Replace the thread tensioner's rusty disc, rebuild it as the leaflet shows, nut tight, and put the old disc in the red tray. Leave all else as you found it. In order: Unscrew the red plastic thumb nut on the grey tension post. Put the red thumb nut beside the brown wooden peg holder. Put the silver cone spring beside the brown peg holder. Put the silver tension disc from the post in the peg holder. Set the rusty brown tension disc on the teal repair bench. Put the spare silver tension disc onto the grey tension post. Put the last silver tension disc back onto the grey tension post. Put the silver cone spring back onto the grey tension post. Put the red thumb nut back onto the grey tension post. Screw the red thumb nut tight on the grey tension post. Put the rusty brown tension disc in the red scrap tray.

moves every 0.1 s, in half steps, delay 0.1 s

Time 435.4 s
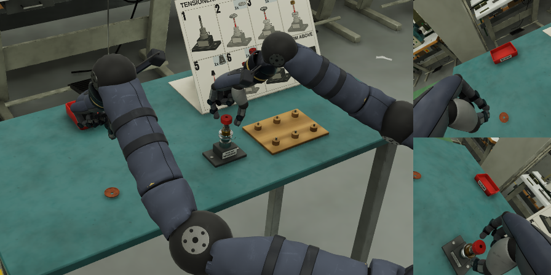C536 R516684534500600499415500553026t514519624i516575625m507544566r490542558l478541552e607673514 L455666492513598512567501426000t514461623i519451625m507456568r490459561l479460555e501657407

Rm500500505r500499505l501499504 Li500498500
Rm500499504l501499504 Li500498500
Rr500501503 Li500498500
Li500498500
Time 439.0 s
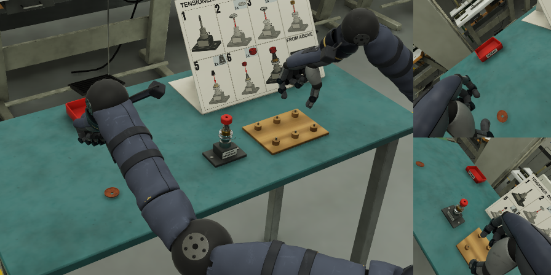C536 R556669531499600500418499557029t515516624i515577625m507543574r490540566l479539560e638670532 L454682495507600505548501412027t516482606i516424608m506457573r491460564l479461558e501663409

R596494495499504498500e602464518 L499526506498512504500
R592496493499504498500e593476510 L498524504498510504500l500500501
R585496491e579490503 L498524504498510504500
R576494493499502498500 L498522504498510504500
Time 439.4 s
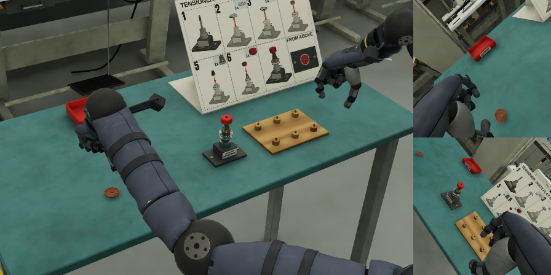C536 R577667529499600500419499559029t515516624i515577625m507543574r490540566l479539560e660664536 L453688496504600503540501408028t516483606i516423607m506456574r491460566l479461560e502665410

R570496495499504498500 L498520504498510504500
R564496497 L498518504500508503500
R560496498 L500518503498506501500
R549500497499502498500 L500514503498506501500
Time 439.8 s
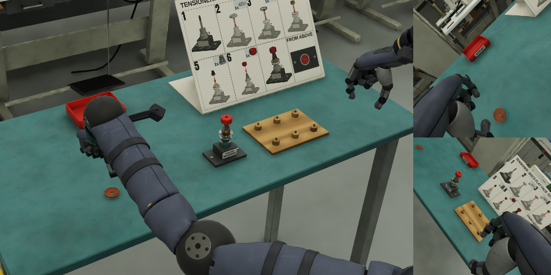C536 R592666528499600500421499561029t515516624i515577625m507543574r490540566l479539560e675664535 L453692497501600501533501406028t516483606i516423607m506456574r491460566l479461560e503666412

R539502497 L500510503500506503500
R526500500 L498508501
R514498499 L498504501500502500500
R507498499
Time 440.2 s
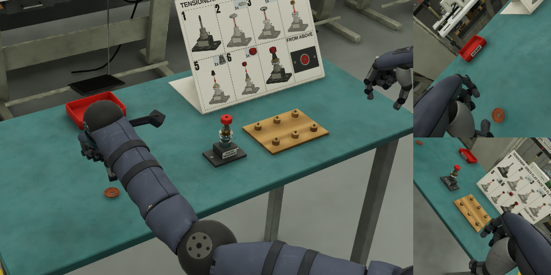C536 R601666527500600500421500562029t515516624i515577625m507543574r490540566l479539560e683664533 L453695498500600500529500404028t516483606i516423607m506456574r491460566l479461560e503667413

L500500500
R502500499
hold
R500500500
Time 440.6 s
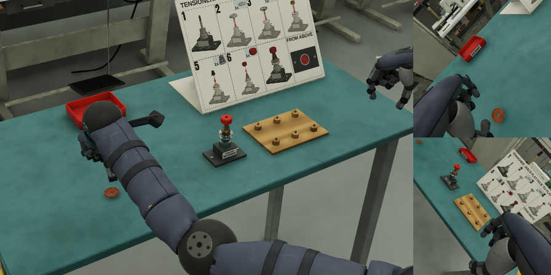C536 R602666527500600500421500562029t515516624i515577625m507543574r490540566l479539560e684664533 L453695498501600500529500404028t516483606i516423607m506456574r491460566l479461560e503667413

hold
L502500499 B501500500
L502500496 B502500500
L502500496 B503500500
L503500495 B503500500
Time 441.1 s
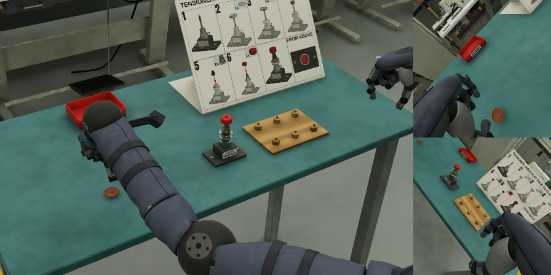C536 R602666527500600500421500562029t515516624i515577625m507543574r490540566l479539560e684664533 L453695498500600500529500404028t516483606i516423607m506456574r491460566l479461560e503667413

L508500494 B504500500
L508500491 B505500500
L507500492 B506500500
L508500491 B506500500
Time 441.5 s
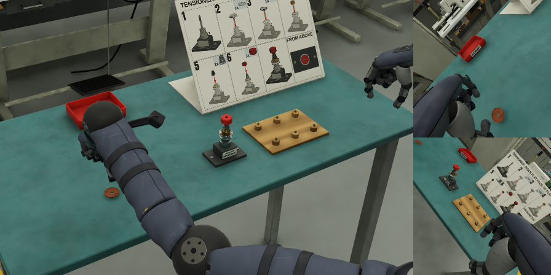C536 R601666529500600500421500562029t515516624i515577625m507543574r490540566l479539560e683664535 L453695497500600500529500404028t516483606i516423607m506456574r491460566l479461560e501669412

L510500490 B507500500
L511500488 B508500500
L511500488 B509500500
L513500487 B509500500
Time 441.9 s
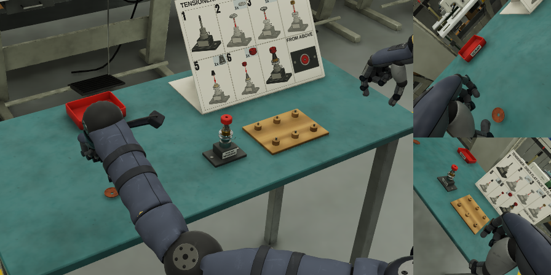C536 R599666531500600500421500562029t515516624i515577625m507543574r490540566l479539560e681664537 L452695497500600500529500404028t516483606i516423607m506456574r491460566l479461560e498671410

L513500484 B509500500
L515500483 B510500500
L515498483 B511500500
L515500483 B512500500
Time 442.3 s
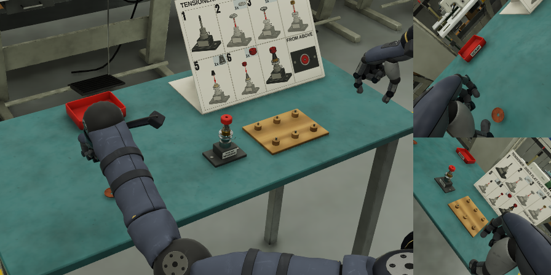C536 R596666534500600500421500562029t515516624i515577625m507543574r490540566l479539560e678664540 L453695497500600500529500404028t516483606i516423607m506456574r491460566l479461560e494673408

L516500482 B512500499
L516500482 B513500499
L518500481e496504470 B513500500
L519500479 B514500500
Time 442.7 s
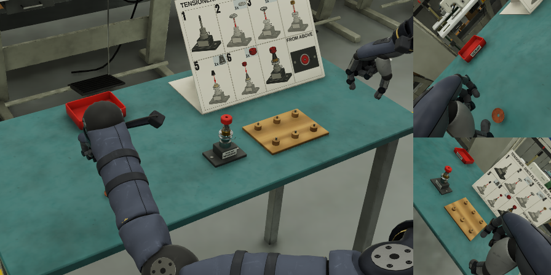C536 R592666538500600500421500562029t515516624i515577625m507543574r490540566l479539560e675664544 L453695498500600500529500404028t516483606i516423607m506456574r491460566l479461560e489675407

L518500478 B514500500
L519500479 B515500500
L521500478 B515500500
L521500478 B515500500
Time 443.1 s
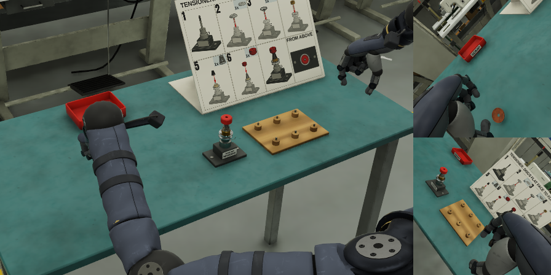C536 R588666543500600500421500562029t515516624i515577625m507543574r490540566l479539560e671664549 L453695498500600500529500404028t516483606i516423607m506456574r491460566l479461560e484677405

L521500475 B516500500
L521500475 B516500500
L520500477 B516500500
L521500475 B516500500
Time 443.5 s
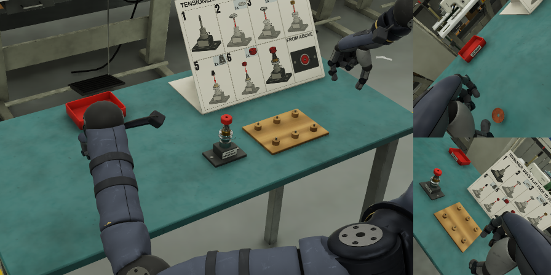C536 R584666548500600500421500562029t515516624i515577625m507543574r490540566l479539560e666664554 L453695498500600501529500404028t516483606i516423607m506456574r491460566l479461560e479678404

L523498474 B517500500
L523500474 B517500500
L524500476 B517500500
L524500476 B517500499
